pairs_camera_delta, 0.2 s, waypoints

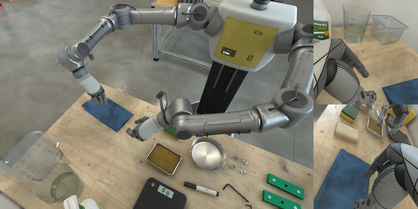R -271 -22 845, -1 59 80, 72 56 -41, 28, tips 14 20 134, 17 81 135, 7 47 80, -11 44 71. L -99 91 734, -53 4 84, 62 -65 43, 17, tips 15 -28 134, 17 -74 135, 7 -47 80, -11 -44 72. Camera 759, 1 -60 -80

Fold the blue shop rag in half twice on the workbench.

R: position x=+0 y=+3 z=+5 rotation rx=-0.5 ry=+5.3 rz=+7.3 grip=+11 thumb thumb_x=-1 thumb_y=-8 thumb_z=+0 index index_x=+0 index_y=+8 index_z=+0 middle middle_x=+0 middle_y=+0 middle_z=+0 ring ring_x=+0 ring_y=+0 ring_z=+0 | L: position x=+0 y=+0 z=+0 grip=+1 thumb thumb_x=+0 thumb_y=+0 thumb_z=+0 index index_x=+0 index_y=+0 index_z=+0 middle middle_x=+0 middle_y=+0 middle_z=+0 ring ring_x=+0 ring_y=+0 ring_z=+0
